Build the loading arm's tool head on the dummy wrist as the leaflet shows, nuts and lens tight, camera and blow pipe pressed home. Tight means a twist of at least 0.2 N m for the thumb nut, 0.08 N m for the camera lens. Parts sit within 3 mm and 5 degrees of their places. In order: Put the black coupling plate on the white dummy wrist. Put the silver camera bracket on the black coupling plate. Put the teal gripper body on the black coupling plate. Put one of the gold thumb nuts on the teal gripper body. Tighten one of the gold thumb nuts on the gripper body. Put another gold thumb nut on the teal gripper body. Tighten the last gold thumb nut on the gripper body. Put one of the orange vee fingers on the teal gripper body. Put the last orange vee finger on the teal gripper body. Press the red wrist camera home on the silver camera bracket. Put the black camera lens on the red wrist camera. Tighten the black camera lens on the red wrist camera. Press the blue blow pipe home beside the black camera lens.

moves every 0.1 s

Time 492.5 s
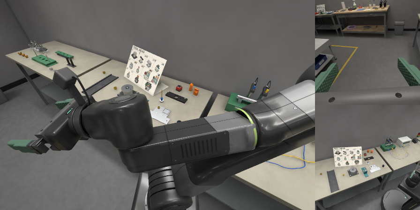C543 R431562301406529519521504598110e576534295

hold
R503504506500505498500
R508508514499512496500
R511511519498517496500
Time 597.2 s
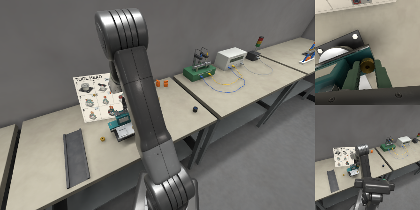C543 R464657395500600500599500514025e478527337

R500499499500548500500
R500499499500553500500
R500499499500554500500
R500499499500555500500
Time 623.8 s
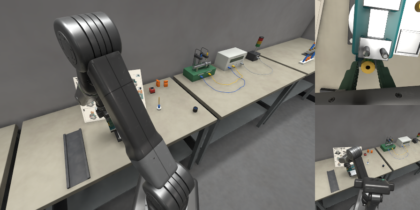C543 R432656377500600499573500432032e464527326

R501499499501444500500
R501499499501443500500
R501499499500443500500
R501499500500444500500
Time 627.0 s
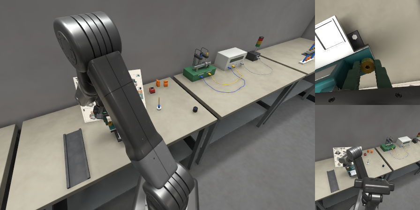C543 R432656377500600500400500493025e464527326

R501500499500557500500
R501500499500556500500
R501500499500556500500
R501500499500556500500
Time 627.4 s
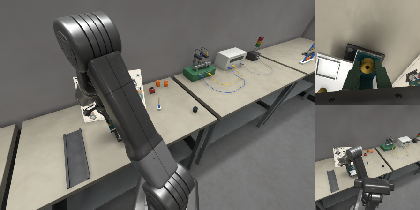C543 R432656377500600500428500569025e464527326

R501500499500556500500
R501500499500557500500
R501500499500557500500
R501500499500556500500
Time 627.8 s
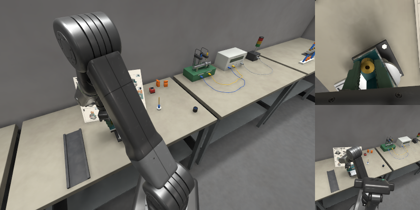C543 R432656377501600500503500600025e464527326

R501500499500552500500
R501500499500533500500
R501500499500513500500
hold
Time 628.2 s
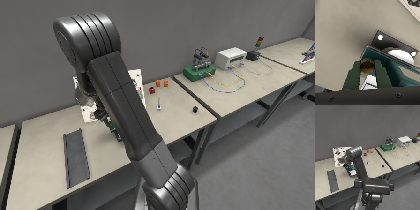C543 R432656377501600500551500586025e464527326

hold
R501500499500500500510
R501500499500500500507
hold
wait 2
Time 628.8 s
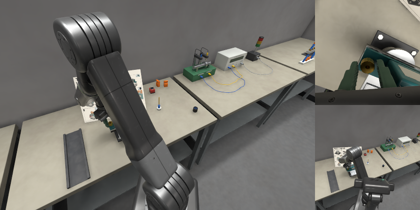C543 R432657377501600500551500586035e464527326

hold
R500499500500496501500
R500499500500477501500
R501499499501456500500
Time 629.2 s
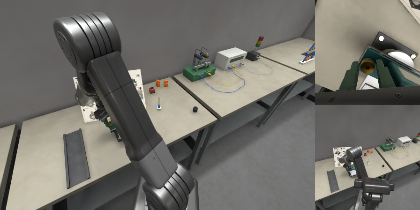C543 R432657377500600500539500592032e464527326

R502499499501445500500
R501499499500444500500
R501499500500444500500
R501499500500444500500
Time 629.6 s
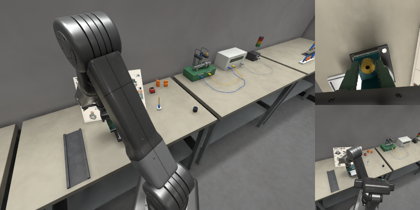C543 R432656377500600500459500591032e464527326

R501499499500443500500
R501499499500443500500
R501500500500444500500
R501500500500444500500
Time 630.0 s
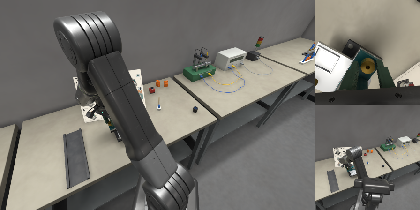C543 R432656377500600500405500531032e464527326

R501499500501444500500
R501499499501444500500
R501499499500443500500
R501500500500443500500
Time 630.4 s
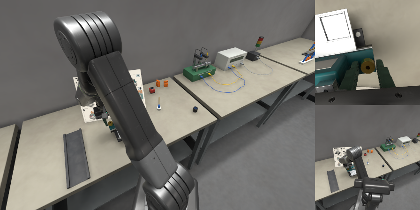C543 R432656377499600500413499450032e464527326

R501499500500444500500
R501499499500444499500
R500499499501444500500
R500500499501444500500
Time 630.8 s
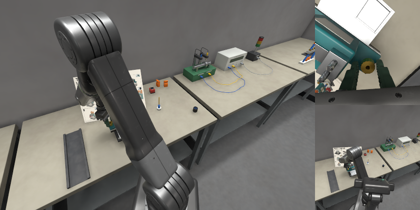C543 R432656377500600500478500402032e464527326

R501500499500443500500
R501499499500443500500
R501499500500444500500
R501499500500444500500
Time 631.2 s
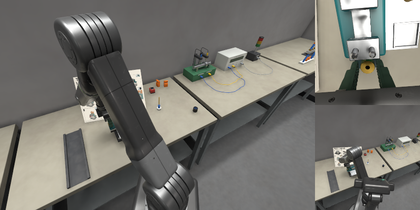C543 R432656377500600499558500418032e464527326

R500500499500444500500
R501500499501444500500
R501499499501443500500
R501499499500443500500
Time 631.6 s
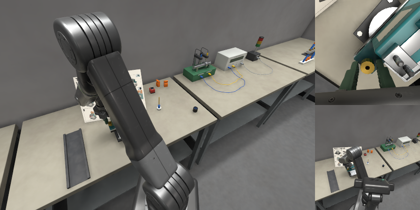C543 R432656377500600500599500488032e464527326

R501499499500444500500
R501500499500448500500
R501499499500467500500
R501499499500487500500
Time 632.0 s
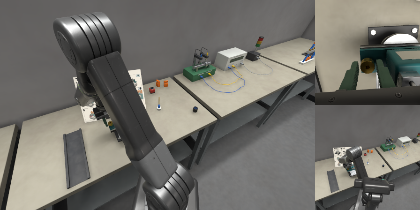C543 R432656377501600500584499554032e464527326

hold
R501500500500500501468
hold
R501499499500501500500
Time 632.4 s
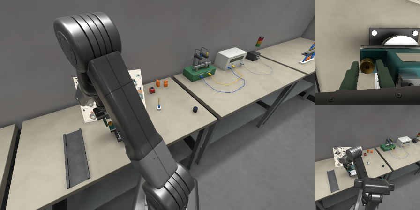C543 R432656377500600500583500556025e464527326

R501499499
R501499499500504500500
R501499499500523500500
R501499499500544500500
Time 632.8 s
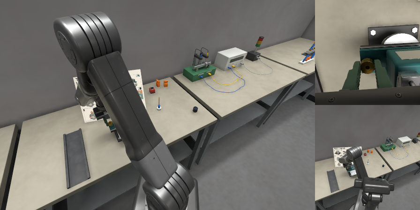C543 R432656377500600500590500544024e464527326

R501499499500554500500
R500499499500556500500
R500499499500557500500
R500499499500557500500
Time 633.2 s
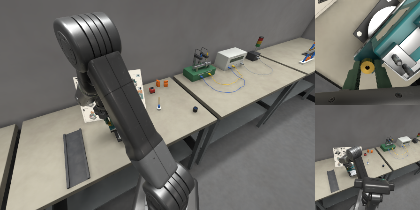C543 R432657377500600500594500465024e464527326

R501499500500556500500
R501499500500556500500
R501499500500556500500
R501499500500557501500
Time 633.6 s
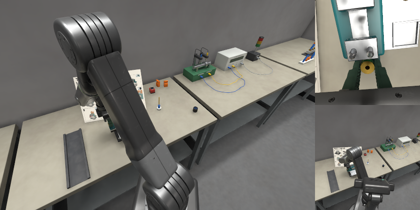C543 R432657377500600500537500407024e464527326

R501499500500557501500
R501499500500556501500
R501499499500556500500
R501499499500557500500
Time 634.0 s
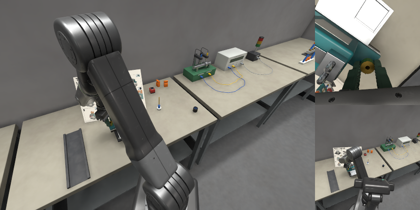C543 R432657377500600500456500410024e464527326

R501499499500557501500
R501499499500556501500
R501499499500556501500
R501499499499556501500
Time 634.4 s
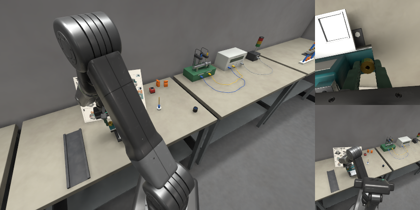C543 R432657377500600501404500472024e464527326

R501499499499556501500
R501499499500557501500
R501499499500557500500
R501499499500556500500
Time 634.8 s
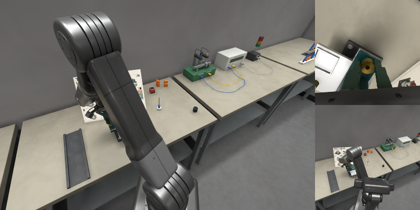C543 R432657377500600500415500553024e464527326

R501499499500556500500
R501499499500557500500
R501499499500557500500
R501499499500556500500
